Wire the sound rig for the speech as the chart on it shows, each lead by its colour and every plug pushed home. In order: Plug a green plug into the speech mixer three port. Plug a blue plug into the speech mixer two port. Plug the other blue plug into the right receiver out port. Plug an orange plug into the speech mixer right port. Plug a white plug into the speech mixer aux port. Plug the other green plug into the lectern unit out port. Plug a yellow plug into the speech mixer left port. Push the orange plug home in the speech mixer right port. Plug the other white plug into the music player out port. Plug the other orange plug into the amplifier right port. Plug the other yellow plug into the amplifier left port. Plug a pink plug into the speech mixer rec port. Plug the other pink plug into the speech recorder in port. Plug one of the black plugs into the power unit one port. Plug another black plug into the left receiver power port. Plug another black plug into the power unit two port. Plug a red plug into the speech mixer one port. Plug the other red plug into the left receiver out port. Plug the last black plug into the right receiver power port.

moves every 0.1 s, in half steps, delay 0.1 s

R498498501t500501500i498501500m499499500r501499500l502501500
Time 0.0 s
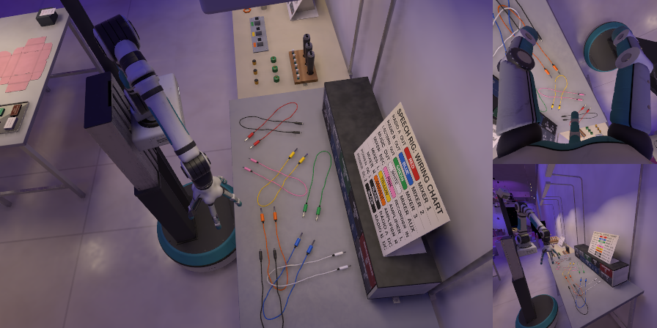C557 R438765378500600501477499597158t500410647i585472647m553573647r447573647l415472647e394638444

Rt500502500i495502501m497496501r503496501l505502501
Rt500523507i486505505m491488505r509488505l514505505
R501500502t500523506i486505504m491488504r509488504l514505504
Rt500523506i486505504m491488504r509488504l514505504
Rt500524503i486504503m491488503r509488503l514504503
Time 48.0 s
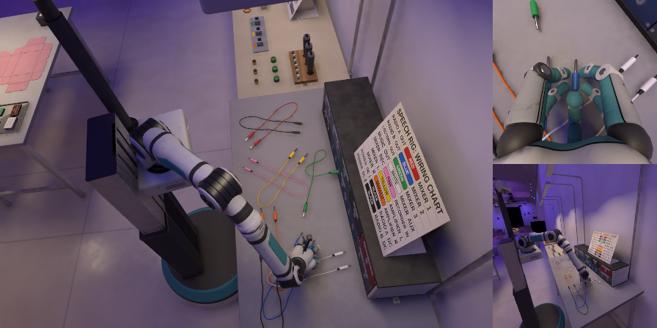C557 R520836357532575558522554419027t500475647i524492647m511515647r512483593l483495647e455706360

R498518501
R498514501
R499510503
R497508503
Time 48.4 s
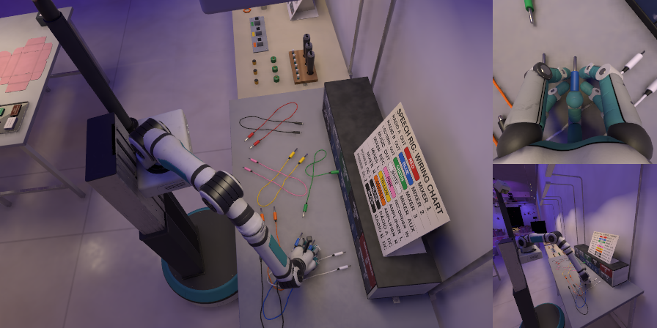C557 R520840357533575558521554418025t500475647i524492647m511513646r512483593l484493646e456711360

Rm499504502l496503501
Rm498508503l494505502
Rm497511503l491507503
Rm497513504l490507504
Rm491499499l504509499
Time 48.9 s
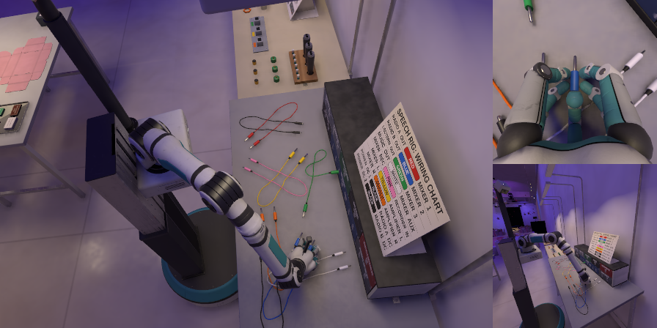C557 R520840357533575558522554418025t500475647i524492647m511512646r512483593l485493646e456711360

Rm490493495l511508493
hold
R499506503m493497496l506506495
Rm493500497l504507496
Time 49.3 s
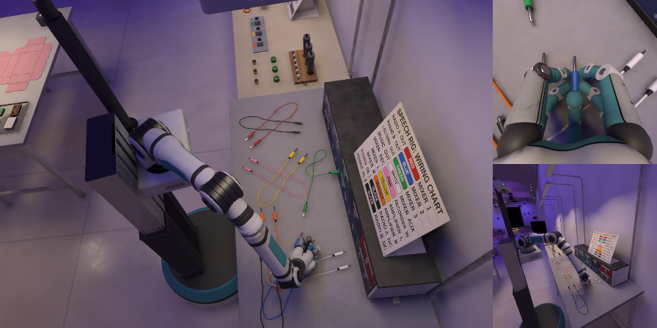C557 R520840357533575558521554418023t500475647i524492647m509509645r512483593l488495644e456711360

Rm493501498
Rm493501499
Rm493501499l503507497
Rm493502499
Rl503507498
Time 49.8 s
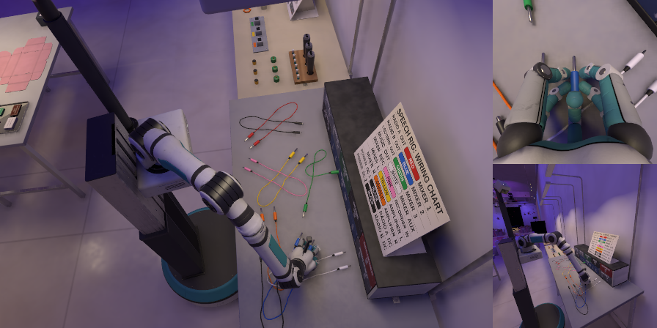C557 R520840357533575558521554418023t500475647i524492647m509510644r512483593l488495644e456711360

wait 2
R497500503
R498498501
R498494501
R498488501
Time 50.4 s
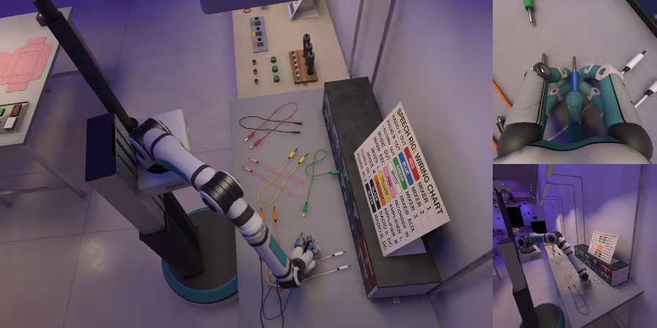C557 R520840357533575558521554419024t500475647i524492647m509511645r512483593l487496644e456711360

R498476501l505505497
R496462502m494495496l507504495
R494438500500502500500m494493496l508504495
R492416497l509505494
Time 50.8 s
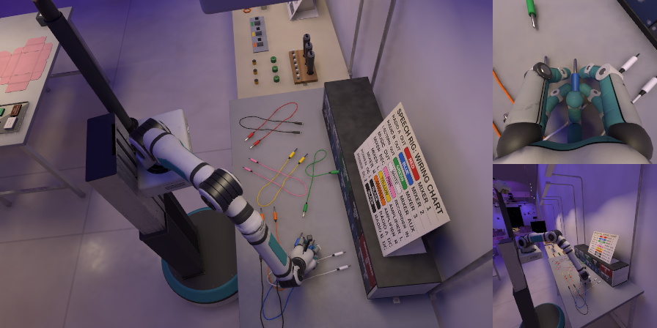C557 R520834357533575558521554418025t500475647i524492647m507515646r512483593l486498644e455703361

R488402492500502500500m493493495
R481396491500506500500m492492495l509506494
R475390487502510499500
R471386482502514499500
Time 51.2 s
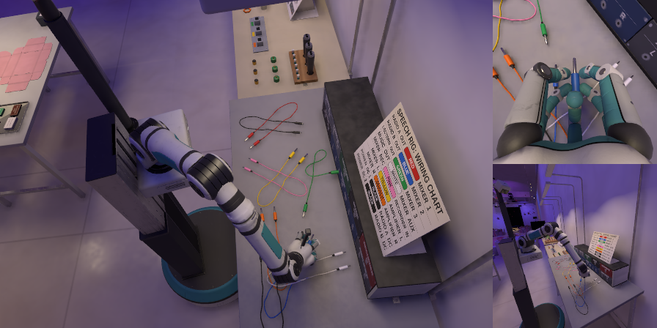C557 R517812355536575556518553417025t500475647i524492647m507515646r512483593l487499644e448683363

R469386478501518502500
R469388478501520502500
R470390480500524500500
R470392480500526500500
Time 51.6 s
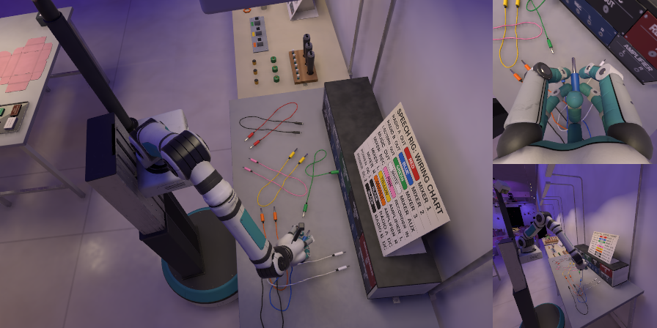C557 R511787350543575550505554416025t500475647i524492647m507515647r512483593l487499644e436663369

R470390480500524500500
R471390482502524499500
R473390483502526499500
R475390482500526500500
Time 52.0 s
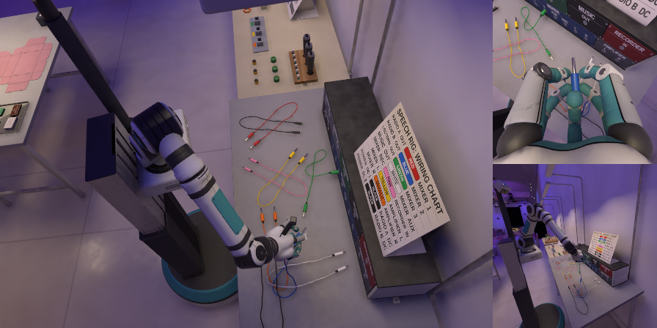C557 R506766346552574542491554416025t500475647i524492647m507515647r512483593l487499644e425651377

R475390482501526502500
R476392484501526502500
R479392485500526500500
R481392486500526500500
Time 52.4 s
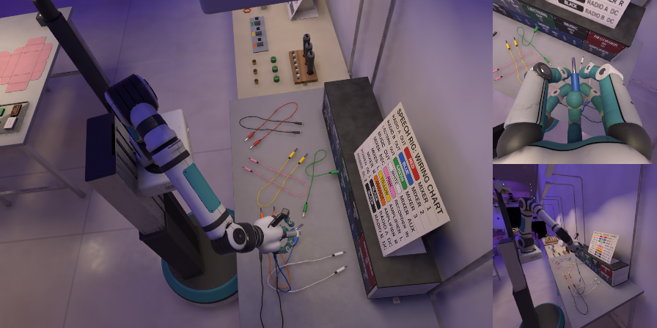C557 R501742341559575530473554420025t500475647i524492647m507515647r512483593l487499644e413640390

R482390488500524500500
R484388492500524500500
R489386494500526500500
R494384496500526500500
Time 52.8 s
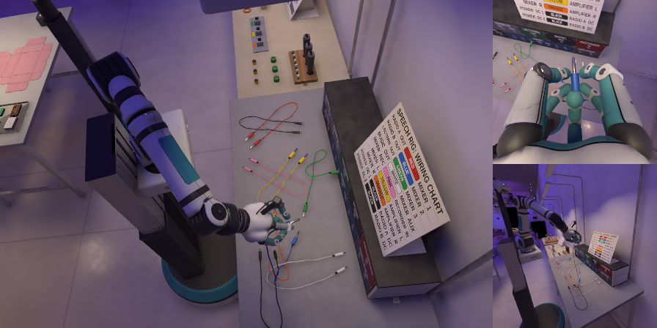C557 R497715338565575516456554428025t500475647i524492647m507515647r512483593l487499644e400633406

R495386498500526500500
R493388499500526500500
R496386500500524500500
R499384503500524500500
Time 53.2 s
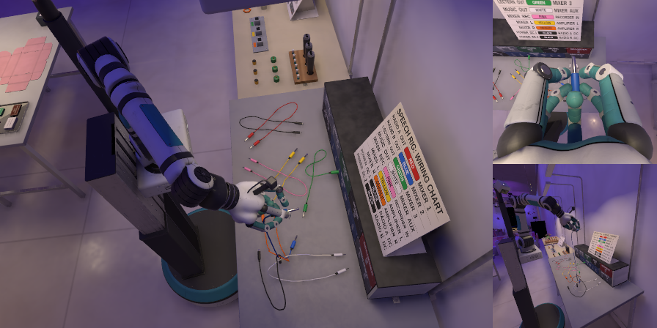C557 R495689337567575503443554438025t500475647i524492647m507515647r512483593l487499644e393632416

R501384502500520500500
R500384500500516500500
R500390500500512500500
R501400502500508500500
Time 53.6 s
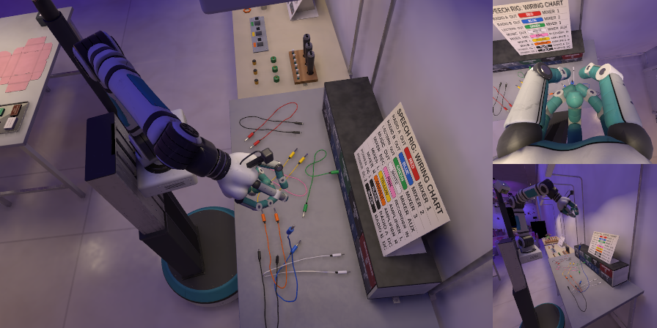C557 R495664337566575493434554447021t500475647i524492647m502510643r512483593l492503640e391632419

R501416502500506500500
R502436499
R500464500
hold
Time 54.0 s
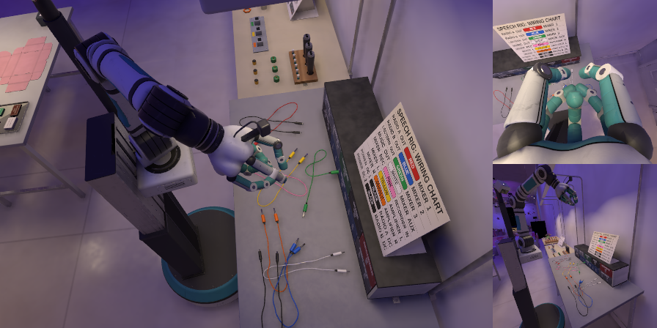C557 R496647337566575491432553450021t500475647i524492647m502510643r512483593l492503640e393632417

R500500500
hold
hold
hold
hold
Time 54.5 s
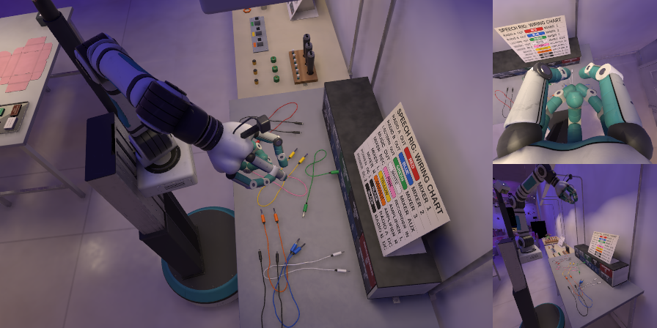C557 R496647337566575491432554450021t500475647i524492647m502510643r512483593l492503640e393632417

R500500500
hold
hold
Rm508505503l490492506
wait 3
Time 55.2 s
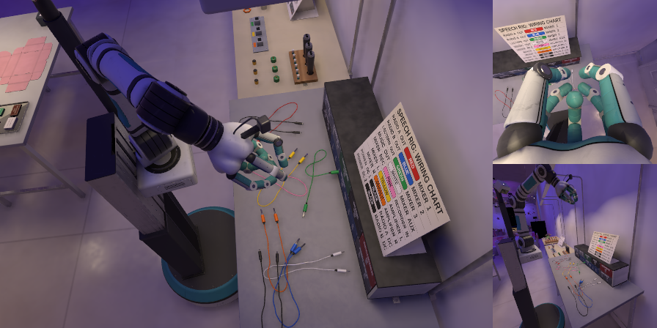C557 R496647337566575491432554450025t500475647i524492647m509514646r512483593l484496646e393632416

hold
hold
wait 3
R500516500
R500538500
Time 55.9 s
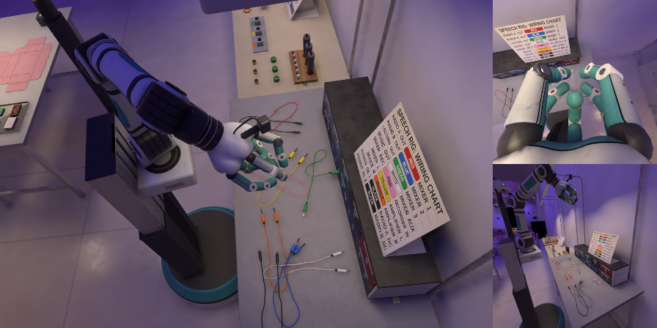C557 R496648337566575491432554450026t500475647i524492647m510514646r512483593l483495646e392632417

R501564502500498500500
R500588504500494500500
R500602504500492500500
R502606504500490500500
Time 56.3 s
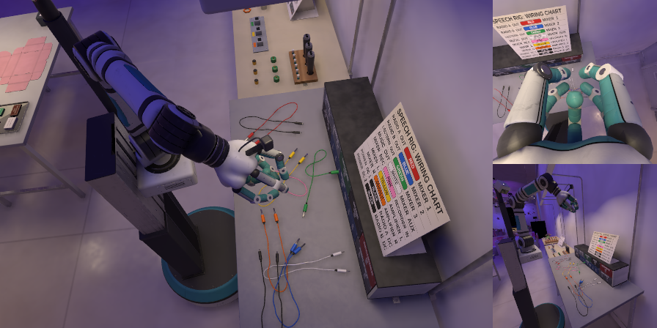C557 R496666338566575494434554447026t500475647i524492647m510514646r512483593l483495646e390632419

R502610506500486500500
R500610506500484500500
R498610505500482500500
R498608505500480500500
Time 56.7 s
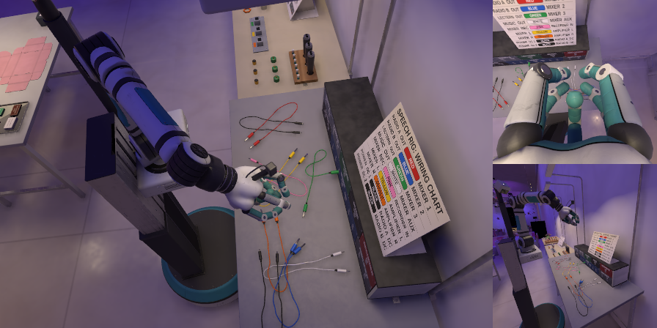C557 R496691339567574502441554439026t500475647i524492647m510514646r512483593l483495646e392632417

R500610504500480500500
R500610504500480500500
R500612506500480500500
R500612506500480500500
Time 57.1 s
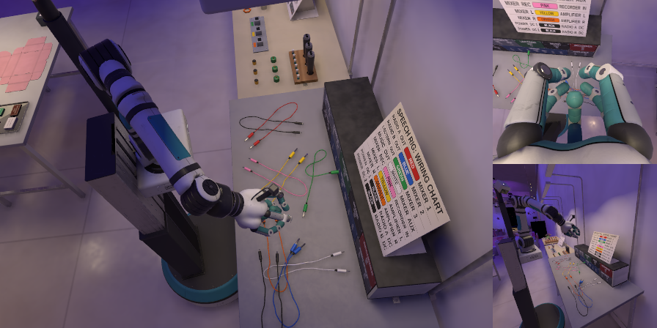C557 R496716340566574512452554431026t500475647i524492647m510514646r512483593l483495646e398633408

R500610506500480500500
R500610504500480500500
R499610503500480500500
R499608503500482500500
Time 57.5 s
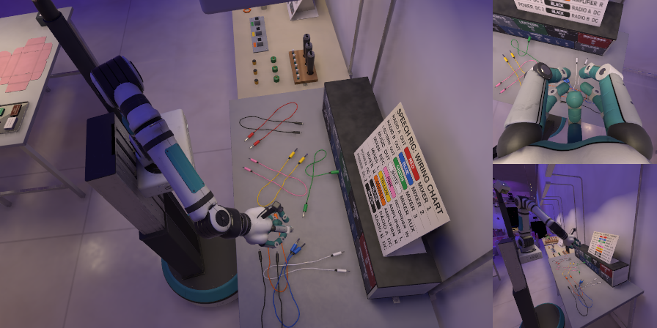C557 R497741342563574522463554424026t500475647i524492647m510514646r512483593l483495646e408637395

R498606505500482500500
R496606506498480501500
R499606507498480501500
R502606510500480500500
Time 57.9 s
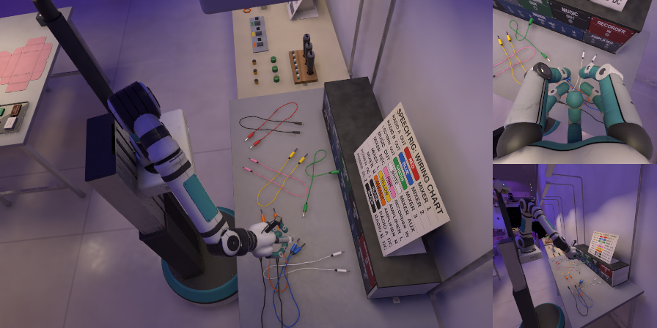C557 R496765343559575531475554420026t500475647i524492647m510515646r512483593l483495646e418646380

R499608509500480500500
R499608507500480500500
R497608508500482500500
R497608508498484501500
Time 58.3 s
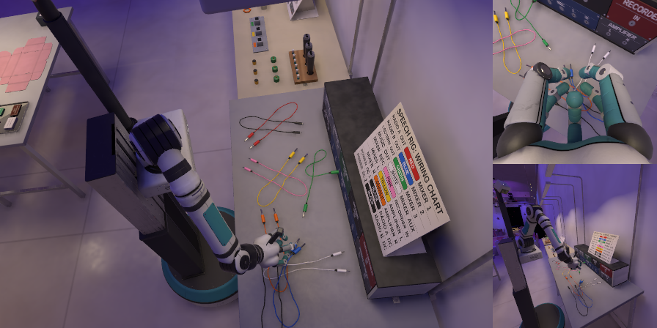C557 R496790345553574541488555417026t500475647i524492647m510515646r512483593l483495646e429661366

R498608505498488501500
R500606504499490498500
R500602506499492498500
R501596508498496501500
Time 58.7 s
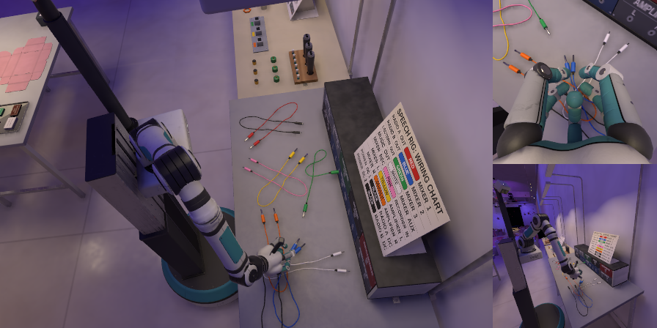C557 R496811345550574545495554416026t500475647i524492647m510515646r512483593l483495646e435674358

R499578509
R499554507
R500526504
R498506501
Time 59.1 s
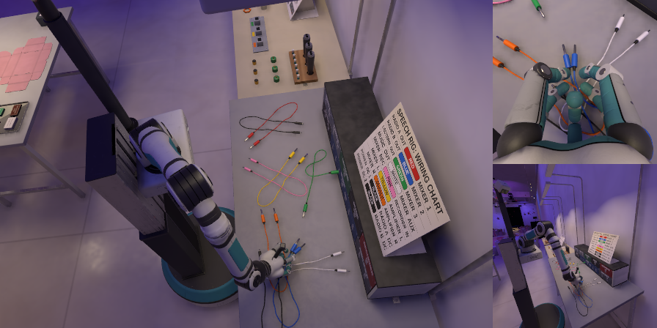C557 R497827347549575545495554416026t500475647i524492647m510515646r512483593l483495646e440688353

hold
hold
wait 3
R499496503
hold
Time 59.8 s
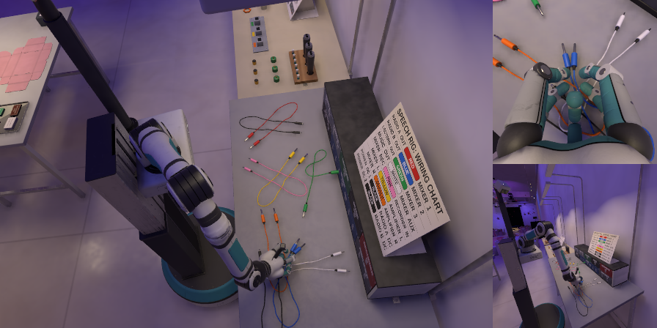C557 R497827347549575545495554416026t500475647i524492647m510515646r512483593l483495646e440688353

hold
hold
R511502515
R528506530
R545510546
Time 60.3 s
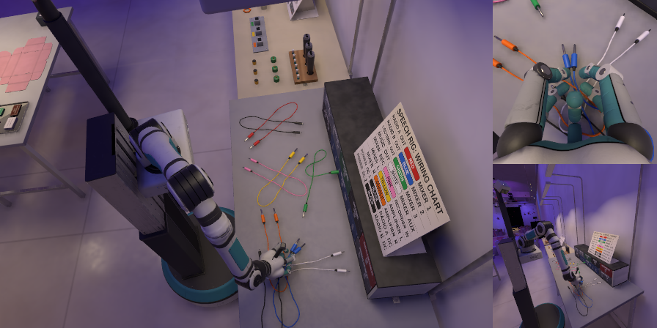C557 R499827349549575545495554416026t500475647i524492647m510515646r512483593l483495646e442689354

R556512557
R557514559
R552516552500502500500
R540522539
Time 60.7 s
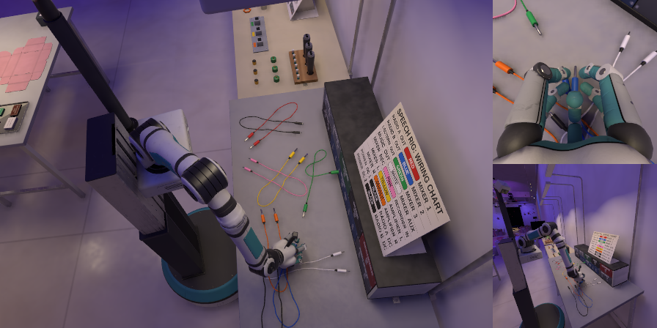C557 R511831360549575545495554416026t500475647i524492647m510515646r512483593l483495646e452692361

R526526526
R513526516
R505522507499502498500
R501518502
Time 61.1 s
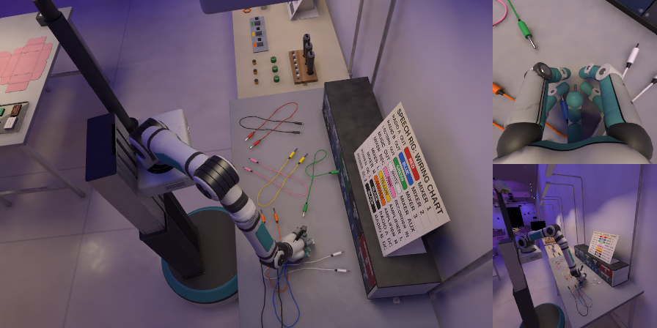C557 R517837365549575544494554416026t500475647i524492647m510515646r512483593l483495646e455697363

R501514502
R499510503
R496506500l500500501
R486502493m500502501r501500500l498501502
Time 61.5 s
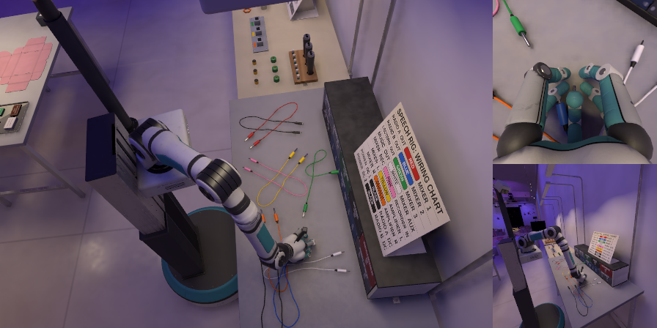C557 R517840365550575544494554416026t500475647i524492647m511513646r512483593l484493646e456700363

R477500486m500504502l495503503
R470500480m499507502l492506503
R470500480m498508502l490507502
R472502479m497509502l490507501
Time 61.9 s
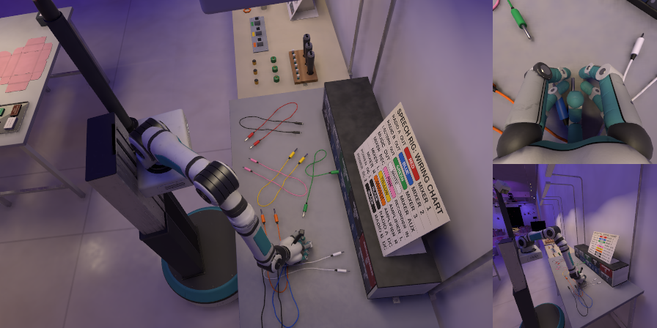C557 R513839362550575544494554416027t500475647i524492647m512514647r513483593l484492648e453699360

R472504479m497509502l491507500
R472504479500500500500r499500500l492508499
R474506480m497508501l494508499
R483508490l496509499
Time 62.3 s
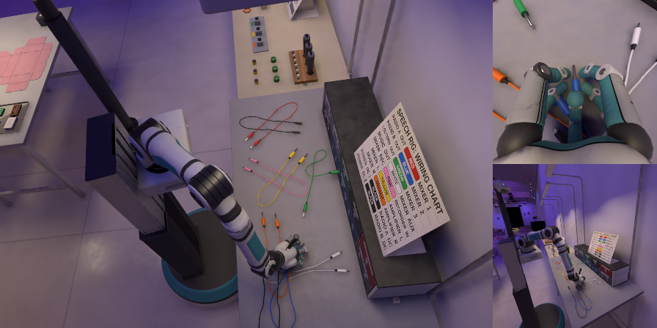C557 R508839358550574544494554416027t500475647i524492647m511516647r513483593l481493647e450699357

R494510500m497506501l497509501
Rm498506502l501510500
Rm498505502l503511499
Rm497503502l503511499
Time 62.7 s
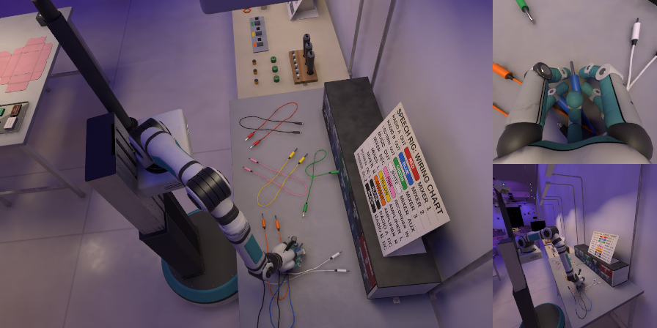C557 R507839357550575544494554416027t500475647i524492647m511516646r512483593l483494646e449699356

Rm497502502l502510500
Rl496509501
Rl491507503
Rm498504501l488506502
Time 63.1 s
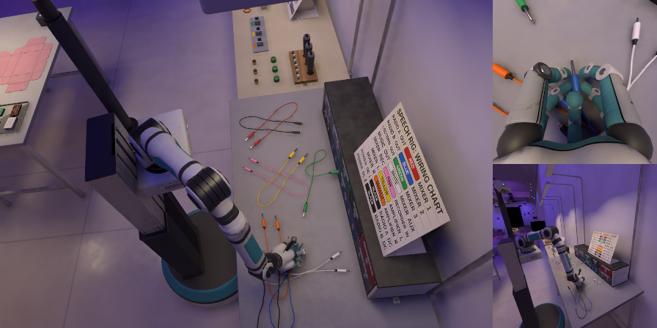C557 R507839357550575544494554416026t500475647i524492647m510514647r512483593l488496646e449699356

Rm499505500l489506501
R497510503m500506500l491507500
Rm501507500l490507501
Rm501508500l488506502
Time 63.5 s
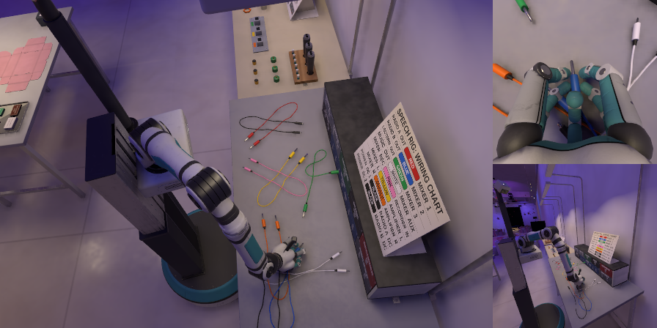C557 R507839357550575544494554416026t500475647i524492647m510514646r512483593l487495645e450699356

Rm501508502l485506504
Rm501507503l484505505
Rm498502502
Rm496498501l487506504
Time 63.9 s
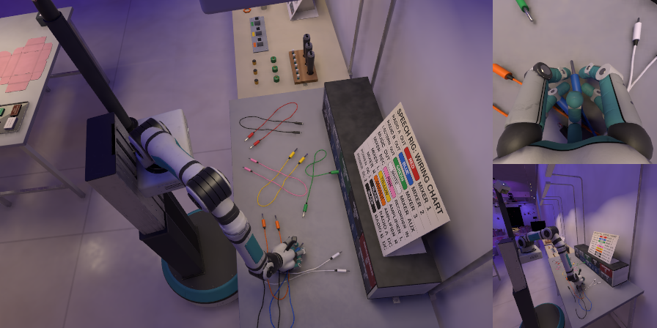C557 R507839357550575544493554416027t500475647i524492647m511516645r512483593l483494646e450699356

R496504502m495496500
R495496504m496495500l491506503
R496490502499492498500m499497500l492506502
R498490496499482498500m502500501
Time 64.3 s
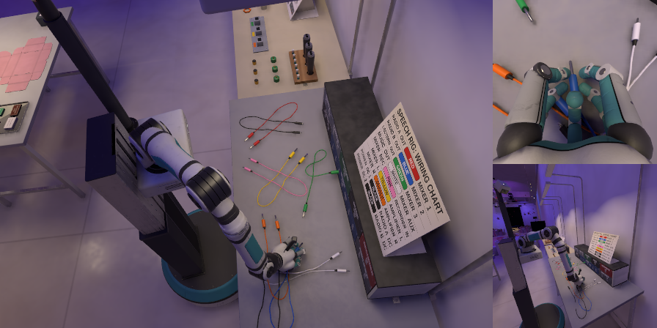C557 R507838357549575545494554416024t500475647i524492647m507512646r512483593l479496648e449698357

R497492493499478498500m503503501
R497496493499476498500
R498504494500482500500m502502500l497502500
R499512498500492500500l496503501
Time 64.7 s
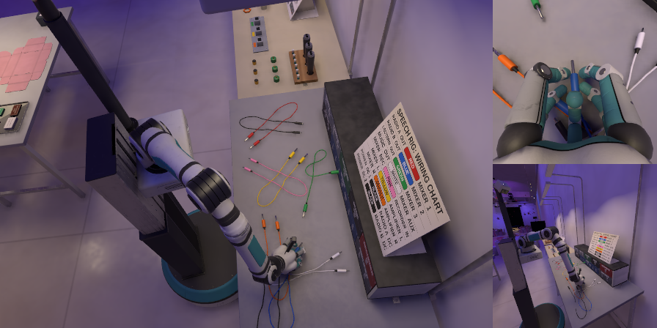C557 R507838356542574552508554416026t500475647i524492647m509514647r512483593l475497649e449701356

R498516501l494505501
R498516501
R501516502l493506502
hold
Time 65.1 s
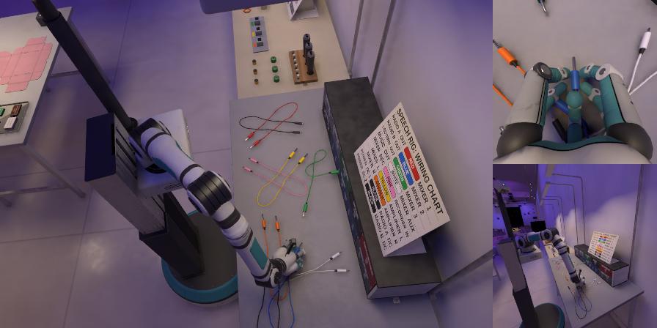C557 R506839355540574553510555417026t500475647i524492647m510514646r512483593l479492647e449703355

Rm501501500
Rm501502501
Rm501504501
Rm501505502
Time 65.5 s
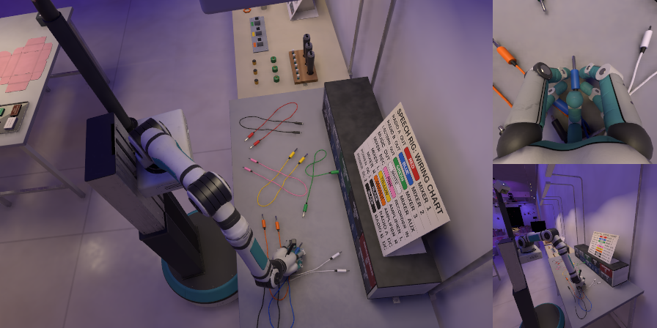C557 R506840355540574553509555417026t500475647i524492647m511513646r512483593l481491647e450703355

R502508506m501506502l493506502
R502500506m501507503
R502492506497498499500
R504490505497492499500m500500501
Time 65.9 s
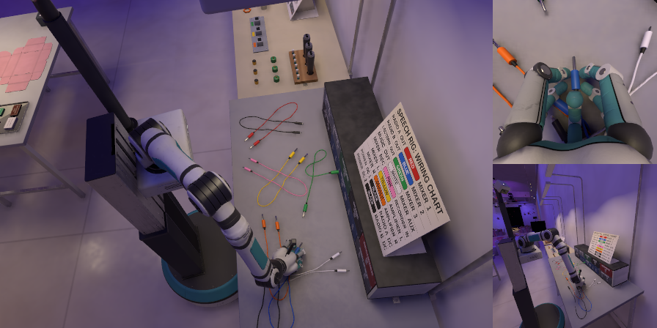C557 R506839355540574553510554417027t500475647i524492647m511516647r512483593l480493647e450702356

R506490504499486498500m500496499
R503500503l496503501
R501510502500496500500m500498499l496503501
R496514502l495504501
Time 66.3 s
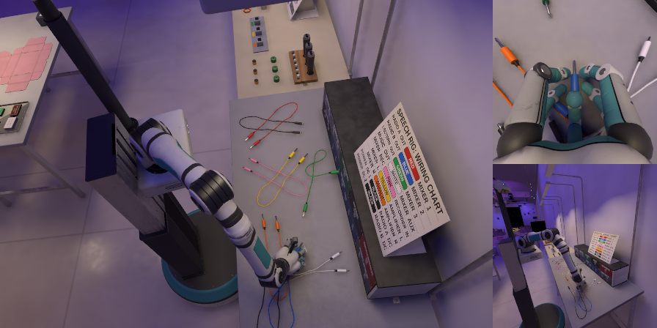C557 R507838356537575556516554417026t500475647i524492647m511514647r512483593l477495648e451703356

R499516503l493506502
hold
Rl493506502
Rm499501500
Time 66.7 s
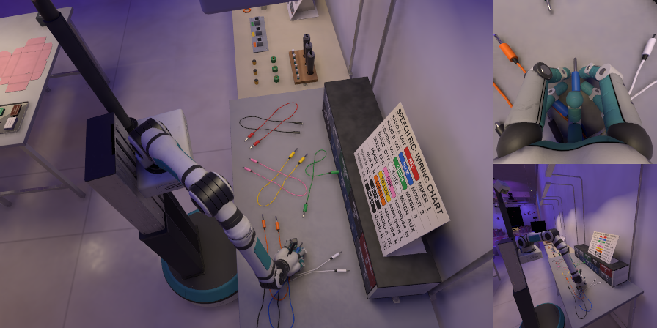C557 R507839356536575556516554418026t500475647i524492647m511514647r512483593l480492647e451704356

Rm498502500
Rm498503500
Rm498504501
Rm498505501
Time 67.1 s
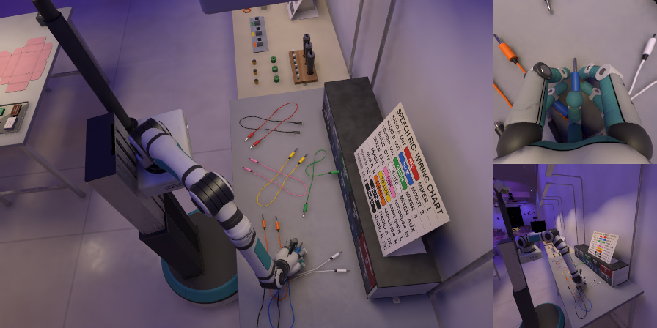C557 R507839356536575556516554418026t500475647i524492647m511514646r512483593l481492646e451704356

Rm497506502
Rm496495500l502502500
Rm493492495
Rm494493495
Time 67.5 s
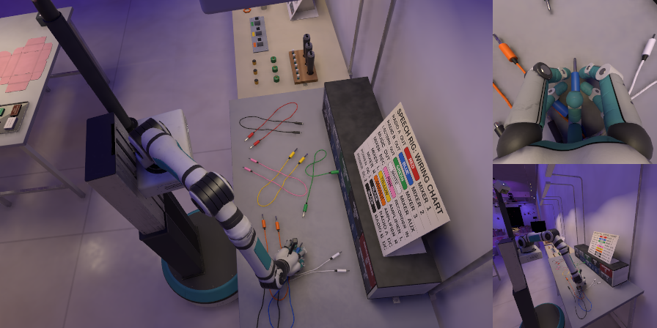C557 R507840356536575556516554417024t500475647i524492647m510512646r512483593l482492646e451705356

R500506504m497498498l498503501
Rm500500501l495503502
Rm500499500l495503503
Rm499498500l494502503
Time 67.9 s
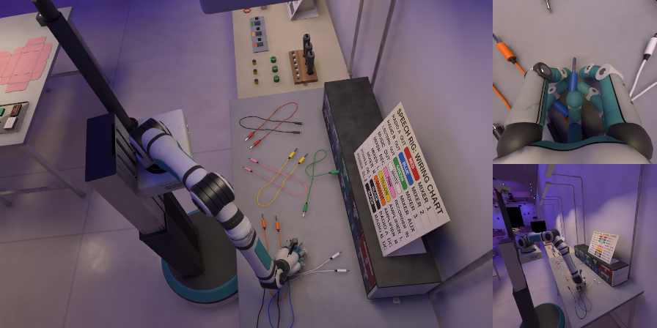C557 R507840356536575556516554417021t500475647i524492647m507508644r512483593l485490645e451705356

Rm499499500l493501503
Rl492501504
Rl491500504
Rm499499500
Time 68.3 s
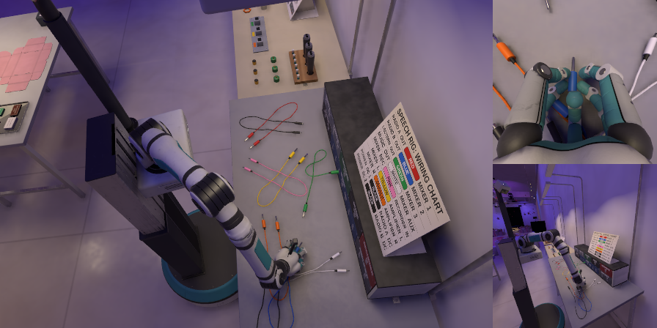C557 R507840356536575556516554417021t500475647i524492647m507507644r512483593l485490646e451705356

Rl490499504
Rm500500501l489499505
Rm500501501l488499505
Rm501502502l487499505
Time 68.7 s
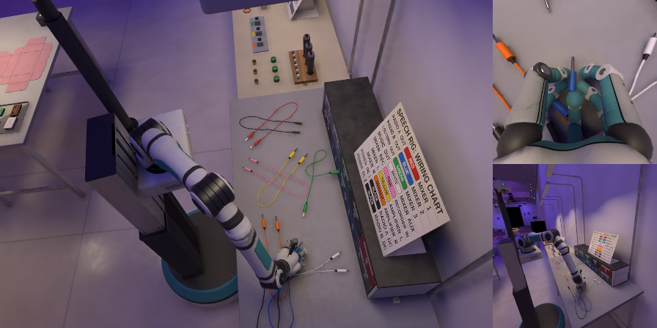C557 R507840355536575556516554417021t500475647i524492647m507507645r512483593l484488646e451705356

R498500505m502503502l487498505
R498498505m503503503l486498505
R498494505m494493495l503504499
R495492504m493492495l504504499
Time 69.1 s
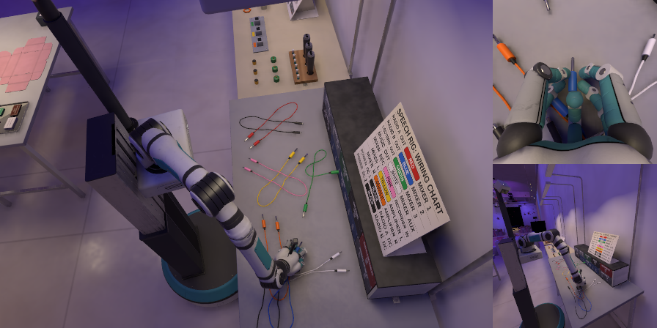C557 R507840356536575556516554417022t500475647i524492647m508508647r512483593l479486649e451704356

R497486503
R498480501l503501499
R498484501m497497498l503502499
hold
